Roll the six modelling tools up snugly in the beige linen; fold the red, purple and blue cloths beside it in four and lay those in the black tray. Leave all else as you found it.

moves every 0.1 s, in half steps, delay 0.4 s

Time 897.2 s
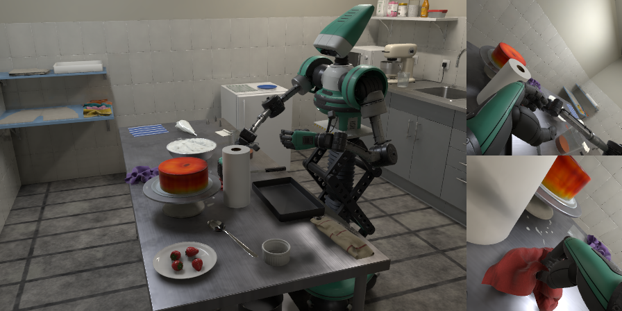C520 R491678670494600496413493451000t515538625i521550625m504548626r487547622l472549609e549616762 L556617649467509594594500533045t515483624i521423625m504424625r487423622l472420609e657648658

R501458504
R501456503
R501456503
R501458503
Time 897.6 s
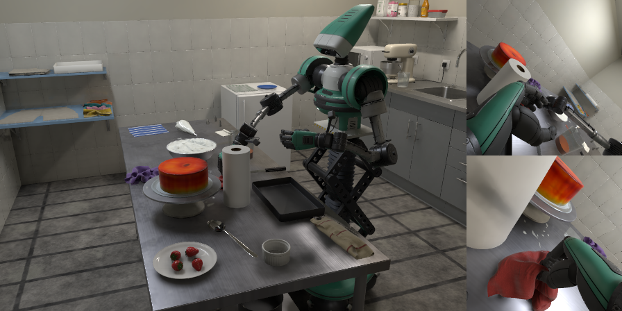C520 R492671671494600496413492451000t515538625i521550625m504548626r487547622l472549609e547614764 L556617649467509594594500533045t515483624i521423625m504424625r487423622l472420609e657648659

R501458504
R501456503
R503456503e487480506
R502458505
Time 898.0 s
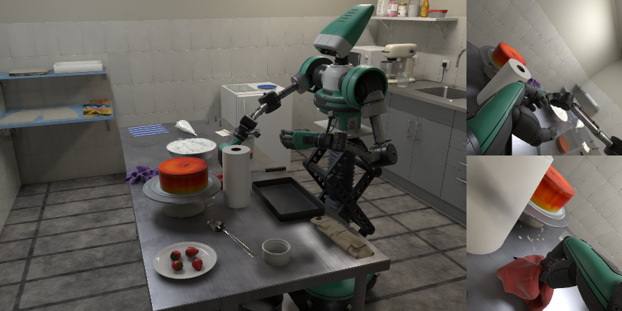C520 R492662671494600496413493451000t515538625i521550625m504548626r487547622l472549609e544612766 L556617649467509594594500533045t515483624i521423625m504424625r487423622l472420609e657648659

R501458504
R503460503
R507458505
R512458508
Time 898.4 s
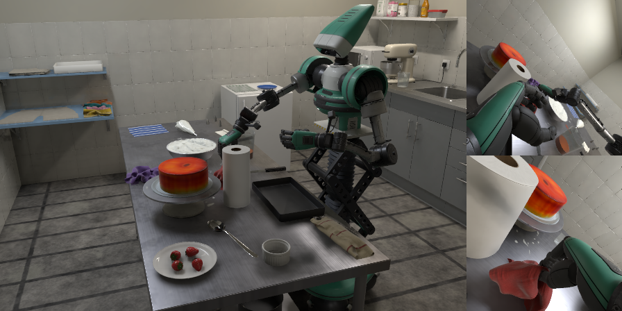C520 R492653672493600496413492451000t515538625i521550625m504548626r487547622l472549609e542608768 L556617649467509594594500533045t515483624i521423625m504424625r487423622l472420609e657648658

R518458510
R523458512
R525456513
R527456514
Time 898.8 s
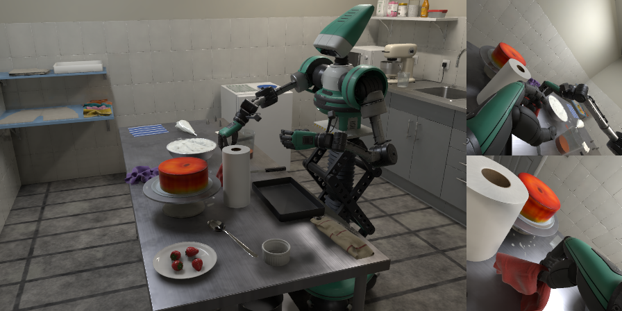C520 R493645673494600496413492451000t515538625i521550625m504548626r487547622l472549609e541606770 L556617649467509594594500533045t515483624i521423625m504424625r487423622l472420609e657648658

R529458514e491484514
R528462516
R526462516
R526460516
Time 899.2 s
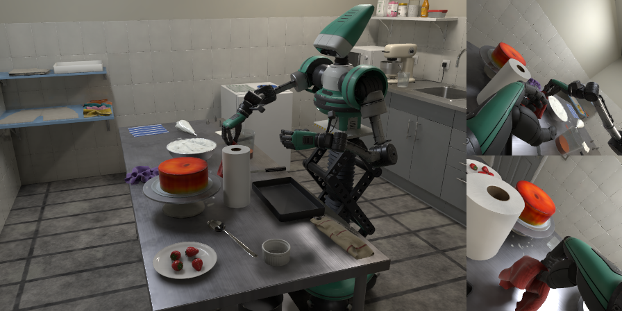C520 R498636676493600496413492451000t515538625i521550625m504548626r487547622l472549609e539604773 L556617649467509594594500533045t515483624i521423625m504424625r487423622l472420609e657648658

R526458517
R526456516
R527458514503500499500
R527458514
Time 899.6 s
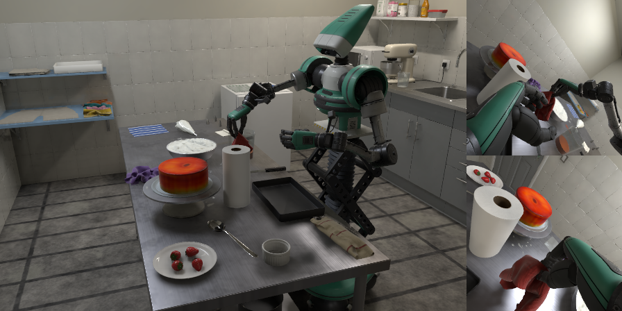C520 R504628679493600496413492451000t515538625i521550625m504548626r487547622l472549609e538602776 L556617649467509594594500533045t515483624i521423625m504424625r487423622l472420609e657648658

R526460516
R528460516
R528458516
R528456516e494478504
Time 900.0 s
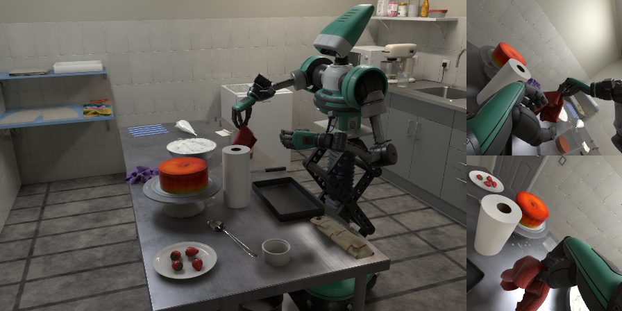C520 R509619682494600497413493451000t515538625i521550625m504548626r487547622l472549609e537599777 L556617649467509594594500533045t515483624i521423625m504424625r487423622l472420609e657648658

R528458516
R528458516
R527460514
R527462514
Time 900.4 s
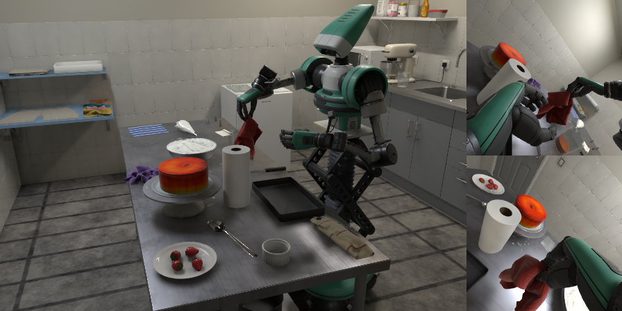C520 R515610685494600497413493451000t515538625i521550625m504548626r487547622l472549609e536596779 L556617649467509594594500533045t515483624i521423625m504424625r487423622l472420609e657648658

R529460514
R526458516
R523464514e496470505
R519470511e494460511
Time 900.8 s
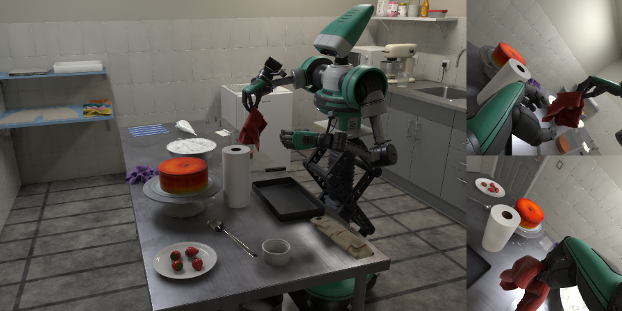C520 R521602689494600497413493451000t515538625i521550625m504548626r487547622l472549609e535592779 L556617649467509594594500533045t515483624i521423625m504424625r487423622l472420609e657648658

R514478509e495464513
R509486505e497476508
R504490501e499486504
hold
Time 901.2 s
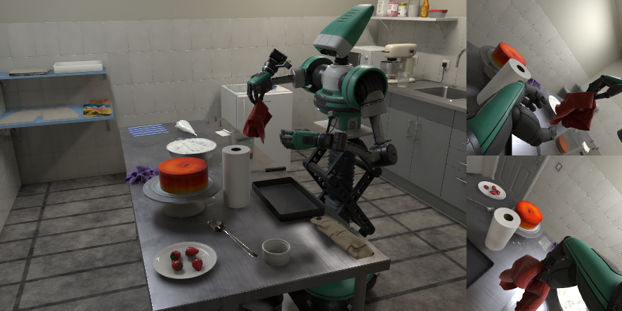C520 R526594691494600497413493451000t515538625i521550625m504548626r487547622l472549609e534586780 L556617649467509594594500533045t515483624i521423625m504424625r487423622l472420609e657648658

hold
hold
hold
hold
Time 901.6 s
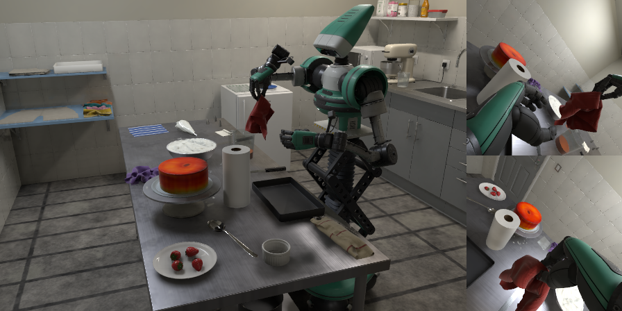C520 R528591692494600497413493451000t515538625i521550625m504548626r487547622l472549609e534583781 L556617649467509594594500533045t515483624i521423625m504424625r487423622l472420609e657648658

hold
hold
hold
hold
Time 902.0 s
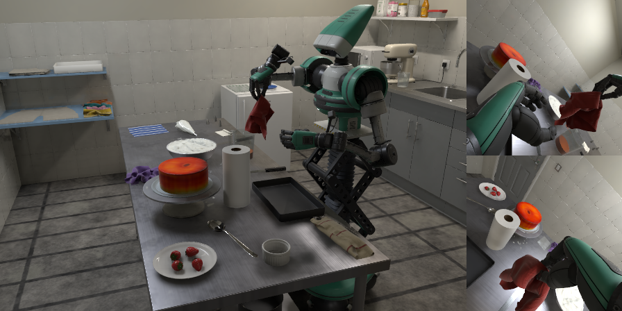C520 R528591692494600497413493451000t515538625i521550625m504548626r487547622l472549609e534583781 L556617649467509594594500533045t515483624i521423625m504424625r487423622l472420609e657648658

hold
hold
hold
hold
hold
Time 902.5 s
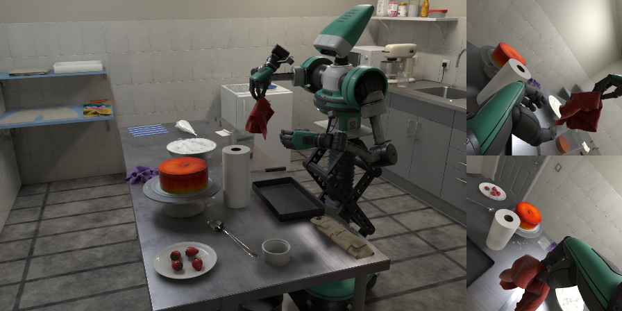C520 R528591692494600497413493451000t515538625i521550625m504548626r487547622l472549609e534583781 L556617649467509594594500533045t515483624i521423625m504424625r487423622l472420609e657648658

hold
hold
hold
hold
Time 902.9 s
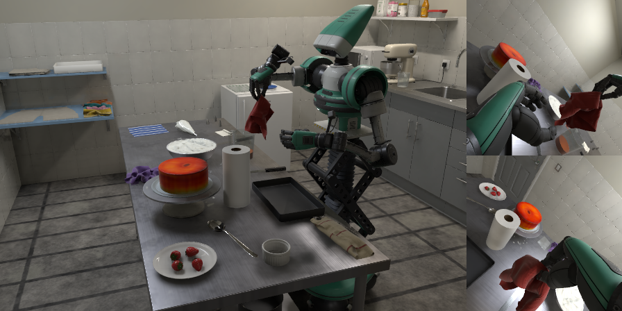C520 R528591692494600497413493451000t515538625i521550625m504548626r487547622l472549609e534583781 L556617649467509594594500533045t515483624i521423625m504424625r487423622l472420609e657648658

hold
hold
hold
L496502505503502499500t500498500i500502500m500502500r500503500l500503500
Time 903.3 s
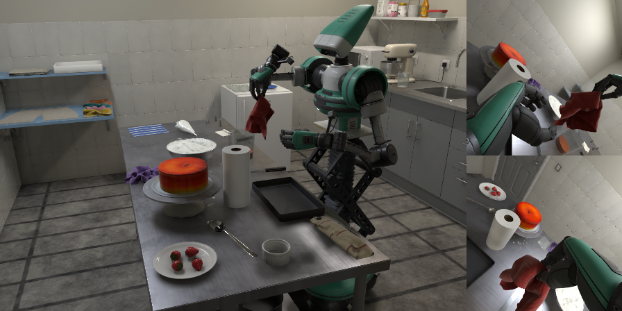C520 R528591692494600497413493451000t515538625i521550625m504548626r487547622l472549609e534583781 L556617649467509594594500533045t515483624i521423625m504424625r487423622l472420609e657648658

L492506510504504499500i500501500m500501500r500504499l500505500
L486510516506506502500t500493499i500503499m500502499
L480516521508506503500t500499500i500501500m499500500r500502500
L474522527510508501500t500496500i500502500m500501500
L472526532510512501500t500500501m500501500
